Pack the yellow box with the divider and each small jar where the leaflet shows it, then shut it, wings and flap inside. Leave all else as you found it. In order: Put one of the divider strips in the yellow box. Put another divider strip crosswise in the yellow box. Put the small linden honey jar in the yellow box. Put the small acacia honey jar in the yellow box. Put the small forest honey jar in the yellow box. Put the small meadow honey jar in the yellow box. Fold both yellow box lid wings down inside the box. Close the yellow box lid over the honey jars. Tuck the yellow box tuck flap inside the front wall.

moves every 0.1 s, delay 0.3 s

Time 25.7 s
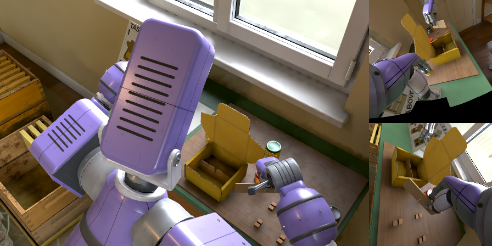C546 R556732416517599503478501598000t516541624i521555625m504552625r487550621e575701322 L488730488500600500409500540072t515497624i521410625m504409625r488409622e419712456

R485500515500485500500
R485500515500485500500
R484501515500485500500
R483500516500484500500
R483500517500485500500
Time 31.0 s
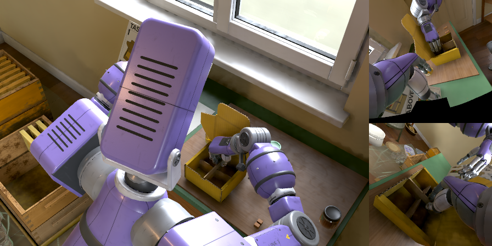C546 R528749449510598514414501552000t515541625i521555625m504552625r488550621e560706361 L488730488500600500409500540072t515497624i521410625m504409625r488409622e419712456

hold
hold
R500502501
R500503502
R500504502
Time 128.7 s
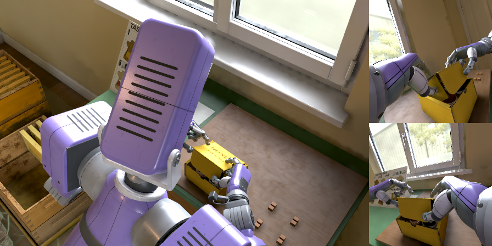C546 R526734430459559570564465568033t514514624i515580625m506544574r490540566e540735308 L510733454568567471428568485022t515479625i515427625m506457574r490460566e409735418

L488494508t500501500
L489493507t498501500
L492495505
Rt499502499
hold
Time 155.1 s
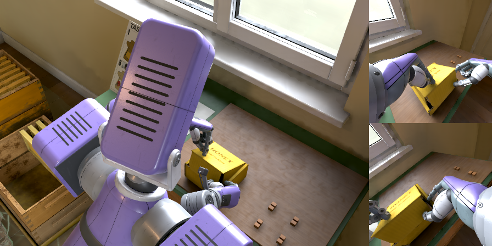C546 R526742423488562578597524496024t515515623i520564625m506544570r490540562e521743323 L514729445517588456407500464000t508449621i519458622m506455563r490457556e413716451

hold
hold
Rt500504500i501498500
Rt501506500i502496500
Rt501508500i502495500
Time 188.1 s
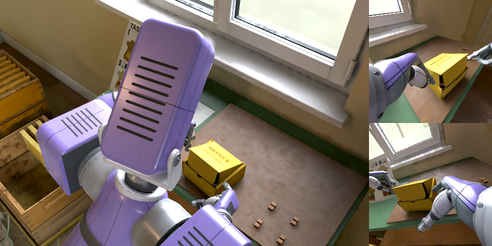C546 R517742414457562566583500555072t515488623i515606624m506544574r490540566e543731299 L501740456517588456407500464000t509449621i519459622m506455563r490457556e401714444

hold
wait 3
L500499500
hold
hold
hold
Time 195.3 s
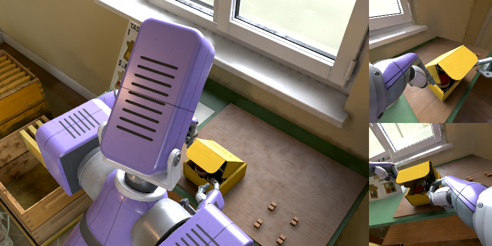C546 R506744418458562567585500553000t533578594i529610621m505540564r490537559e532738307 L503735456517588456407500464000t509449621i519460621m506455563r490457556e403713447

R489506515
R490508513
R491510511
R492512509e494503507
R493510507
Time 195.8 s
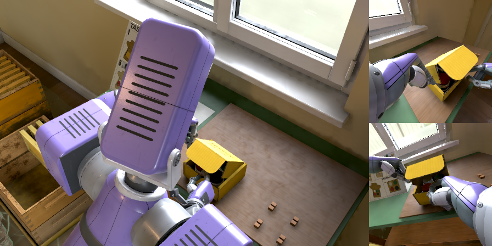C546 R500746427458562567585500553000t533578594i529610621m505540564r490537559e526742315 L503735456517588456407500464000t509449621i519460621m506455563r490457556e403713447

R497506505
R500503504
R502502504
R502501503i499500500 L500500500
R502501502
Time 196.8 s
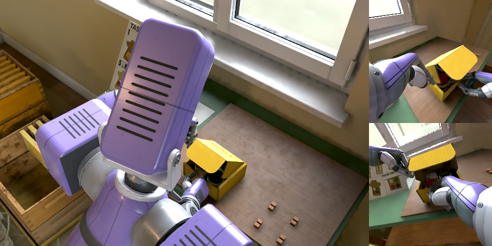C546 R497751431458562567585499553000t533578594i529606622m505540564r490537559e524743319 L502735456517588456407500464000t509449621i519460621m506455563r490457556e403713447

Ri500506498
Ri500507498
R501501501
R502501502i500507497
R502501503
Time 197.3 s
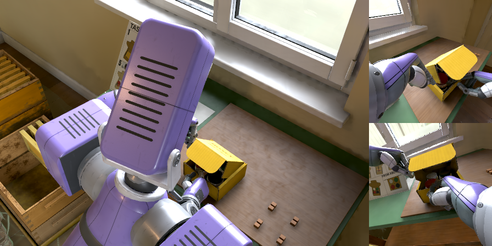C546 R497751432458562567585500553000t533578594i528607623m505540564r490537559e524743319 L502735456517588456407500464000t509449621i519460621m506455563r490457556e403713447

hold
Ri501509497
Ri501509497
Ri501509496
Ri501508496
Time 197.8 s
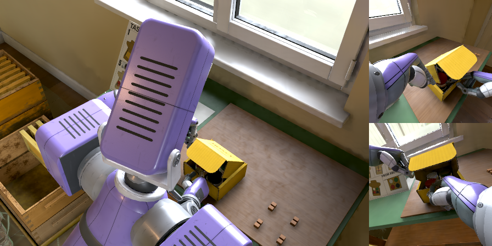C546 R497751432458562567584500553000t533578594i528608622m505540564r490537559e524743319 L502735456517588456407500464000t509449621i519460621m506455563r490457556e403713447

R502500500
R502496495i501507497
R502491490
R505486487
R507485487i500498501e509496492
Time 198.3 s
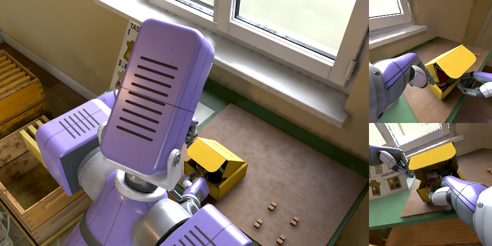C546 R498751432458562567585500553000t533578594i528611621m505540564r490537559e524742319 L502735456517588456407500464000t509449621i519460621m506455563r490457556e403713447

R504487489500503500500i500494502
R499489492500506500500
R494493493500508500500i500496501
R492496493500509500500
R490497492500508500500e478504497
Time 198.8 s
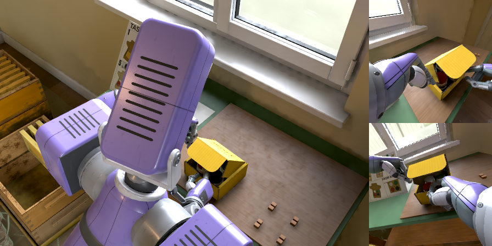C546 R500745426460562568586500551000t533578594i529612620m505540564r490537559e524742315 L503735456517588456407500464000t509449621i519460621m506455563r490457556e403713447

R489497490500506500500
R489498488
R490498486500501500500
R494499491
hold
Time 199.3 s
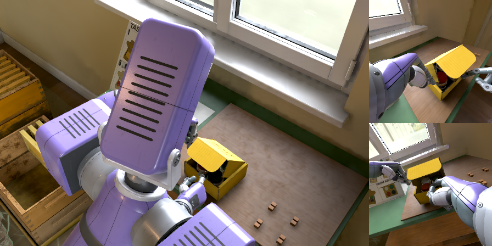C546 R495742421469562572592500539000t533578594i529610621m505540564r490537559e514744312 L503735456517588456407500464000t509449621i519460621m506455563r490457556e403713447

hold
R500500500
L500498501
L501489503
L503479507
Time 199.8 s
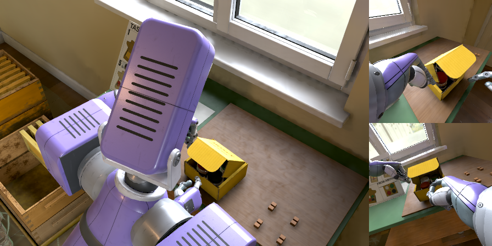C546 R493742418470562573592500539000t533578594i529610621m505540564r490537559e512744310 L503735456517588456407500464000t509449621i519460621m506455563r490457556e403713447

L506473508
L511472507
L519474503
L525479496
L527488490
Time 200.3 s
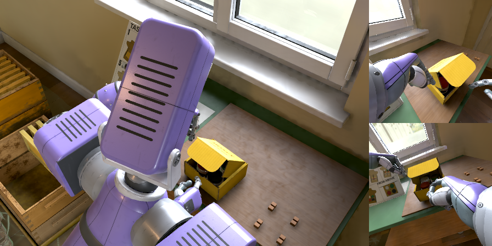C546 R493742418470562573592500539000t533578594i529610621m505540564r490537559e512744310 L505724459517588456407500464000t509449621i519460621m506455563r490457556e407709453

L526497485
L524505482
L520508480
L509510484
L498510489
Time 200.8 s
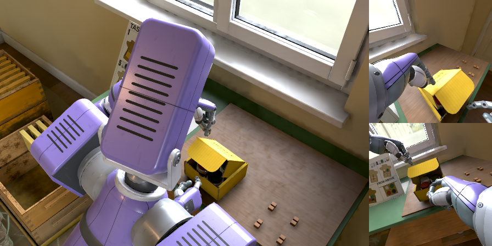C546 R493742418470562573592500539000t533578594i529610621m505540564r490537559e512744310 L518720454517588456407500464000t509449621i519460621m506455563r490457556e421711457

L493510493
L493508494
R503500503 L494508495t507494498i501506497
R506499506e506501507 L495508495t507499501i500501500m500501501r500500502
R507499508 L496508496t507501502i500499501m500501503r500501503
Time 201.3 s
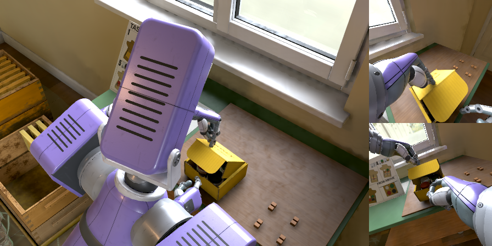C546 R493742418470562573592500539000t533578594i529610621m505540564r490537559e512744310 L519724448517588456407500464000t509449621i519460621m506455563r490457556e420714455

R508498508 L497507496t507501501m500501504r500501504
R508499509i500499501 L497505497i500501500m500501504r500501503
R509498510 L498506497r500501502
R509497510i503505499 L498507497t507500501m500500503r500501502
R508497510i504506498
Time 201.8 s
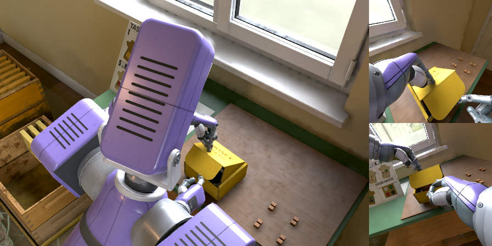C546 R497742422469562572592501538000t533578594i525605623m505540564r490537559e515744314 L517727446518588457407501463000t509450621i519457623m506456566r490458560e417715453

R506496509i506508497 L497508496
R505495507i508510496
Ri510511496
Ri512514495
Ri513513495
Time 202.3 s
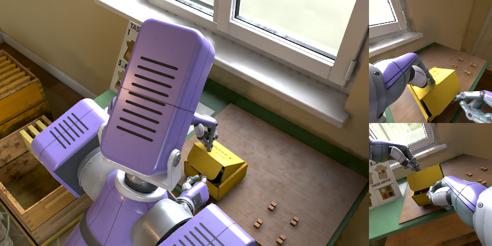C546 R499743424469562572593502537000t533578594i520600624m505540564r490537559e515744315 L517726446519588457407502463000t508449621i518457623m506456568r490459561e417715453

Ri514515494
Ri514515494
Ri515516493
R502493503i515516492 L498510496
R499497499i516516492e505499498 L499506498
R495502495i516513492 L501503500
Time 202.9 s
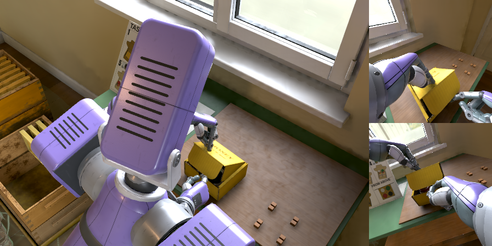C546 R499743424469562572593503537000t533578594i524605623m505540564r490537559e515744315 L517726447519588457407502463000t508449621i518456623m506456568r490459561e417715453

R493504493i516512492 L501501500
R491504492i511509493 L501500501
R490501491i508505495
R490499489i499498501e497499492 L500501500
R492495491i491492506 L499502499
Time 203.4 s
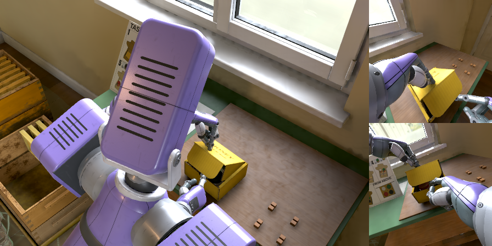C546 R496745421470561573592500538000t533578594i541620615m505540564r490537559e514744312 L518726447518588456407500464000t508450621i519458623m506456568r490459561e418714454

R494493494i488492506 L498503498
R497493498i491492505 L498504497m500501500r500499499
R499494499i493494503 L497505497
R500496500 L498505497t507507503i498491503
R500498501 L498504498m500500502r500501502
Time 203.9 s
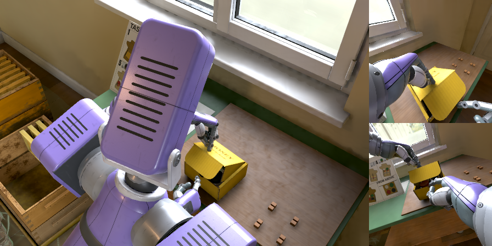C546 R492743418470562573592500539000t533578594i533613620m505540564r490537559e512744309 L517727446517588456407500464000t508450621i519458622m506456568r490459561e418715453

R501499501 L499503498m500500504r500501504
R502500501 Lt508496499i501503499m500500502r500501501
R501500501 Lt508495498i501504498m500500499r500499498
Lt508493498i501505498m500500497r500500497
Lt507507503i498492503m500500499r500500499
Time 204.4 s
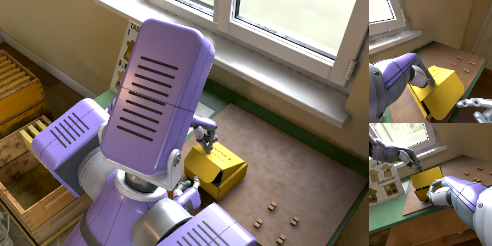C546 R493741418469562573592500539000t533578594i529610621m505540564r490537559e512744310 L517729445517588456407500464000t508451621i518457623m506456571r490459563e416715453

Lt507492498i500506498m500500499
Lt506507503i498492503
Lm500501502r500500502
Lm500501503r500500503
L499501500m500501504r500500504
hold
Lt507505503i499495502m500500503
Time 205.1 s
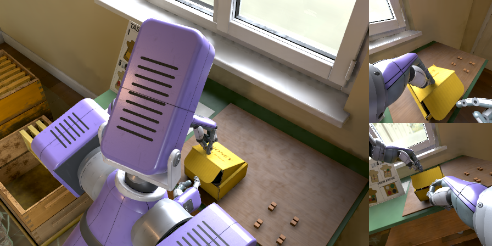C546 R493741418470562573592500539000t533578594i529610621m505540564r490537559e512744310 L517728445517588456407500464000t508451621i518456623m506457570r490459563e416715453

hold
Lt507506503i499494502
hold
Lr500501501
Ri501501500
hold
hold
Ri501501499
Ri501502499
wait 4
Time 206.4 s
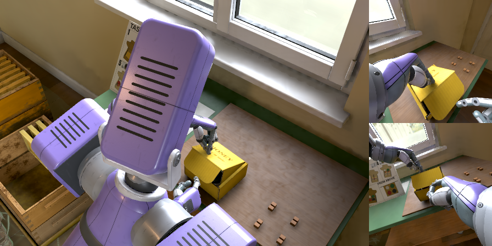C546 R493741418470562573592500539000t533578594i529609621m505540564r490537559e512744310 L517729445517588456407500464000t508451622i518455624m506457574r490460566e416715452

hold
Ri501502499
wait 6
Ri501503498
hold
hold
hold
Ri501503499
hold
hold
Ri501502500
hold
hold
hold
hold
R500496501
R500492501
R501490502i501503499
R502491503
R505493505i503505498e505500508
R507495507i504505498
R508498509 L500503499
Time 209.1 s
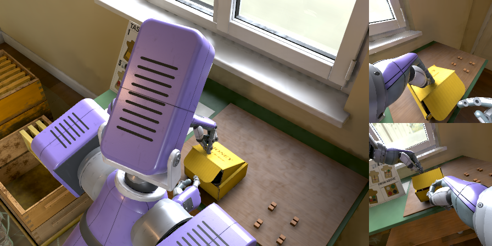C546 R493739418470562572592500539000t533578594i527607623m505540564r490537559e511744312 L517728446518588457407501464000t508450621i518454624m506457574r490460566e416715453

R509501510
R507505509i504507497
R506507507i501502499
R506507506i500502499
R507506506i499501500
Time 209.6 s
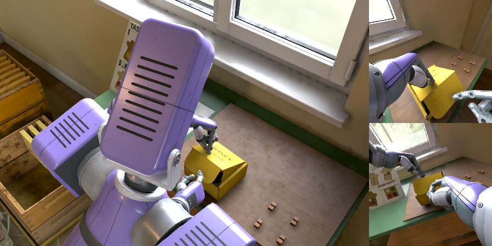C546 R496738422470562573592500539000t533578594i530610621m505540564r490537559e513744315 L516729445517588456407500464000t508451622i518454624m506457574r490460566e416715452

R506504505i498500500
R505503505
R503502503
Ri499501499
hold
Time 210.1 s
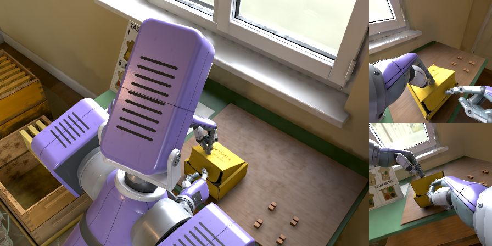C546 R499741425470562573592500539000t533578595i530610621m505540564r490537559e515744316 L516729445517588456407500464000t508452622i518454624m506457574r490460566e416715452

hold
Ri499501500
hold
Ri499500500
Ri499501500
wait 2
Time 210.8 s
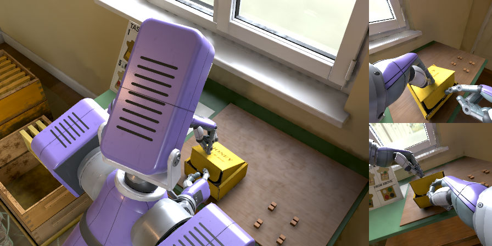C546 R500741425470562573592500539000t533578595i528609621m505540564r490537559e516744316 L517729445517588456407500464000t508452622i518454624m506457574r490460566e416715452

Ri500502499
hold
Ri500503499
hold
Ri501503499
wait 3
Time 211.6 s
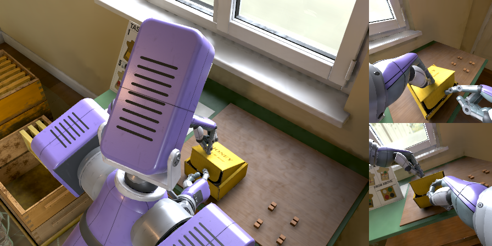C546 R500741425470562573592500539000t533578595i528609622m505540564r490537559e516744316 L516729445517588456407500464000t508452622i518454624m506457574r490460566e416715452

hold
hold
hold
hold
Ri501503499
hold
hold
Ri501503499
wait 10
Ri501503498 L499502499
R500501500e503500501 L499503499
R500502500 L499505498
R500503500 L499505498
R499503500i500502499 L499504498
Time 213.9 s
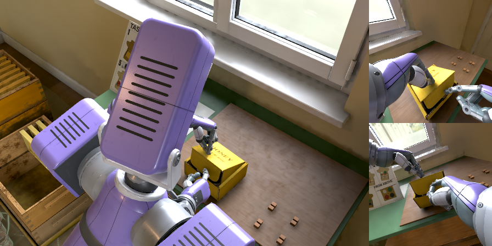C546 R500741425470562573592500539000t533578595i529610621m505540564r490537559e516744316 L516729445517588456407500464000t508451622i518454624m506457574r490460566e416715452

R499503500i500501500 L499504499
hold
hold
hold
R500500500i501502499
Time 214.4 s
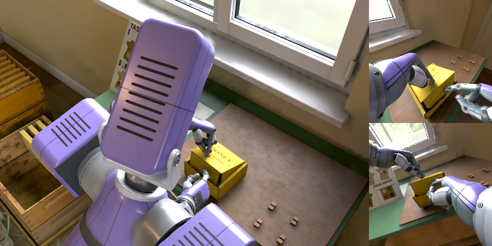C546 R499742425470562573592500539000t533578595i528610621m505540564r490537559e516744316 L516731445517588456407500464000t508451622i518454624m506457574r490460566e415716451

hold
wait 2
Ri501502500
hold
hold
Ri502502499
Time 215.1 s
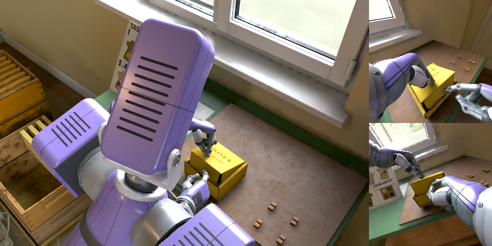C546 R499742425470562573592500539000t533578594i528610621m505540564r490537559e516744316 L516731445517588456407500464000t508451622i518454624m506457574r490460566e415716451

Ri502503499
hold
hold
hold
Ri501502499
hold
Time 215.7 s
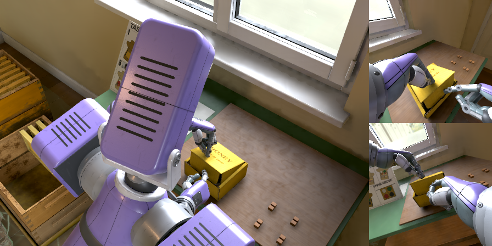C546 R499742425470562573592500539000t533578595i529610622m505540564r490537559e516744316 L516731445517588456407500464000t508451622i518454624m506457574r490460566e415716451

Ri501502498
Ri501503498
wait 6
Ri500503499
hold
hold
hold
hold
hold
R498500497
R496499494 L499501500
R495499493 L499502499
R494499493i500498501 L499503499
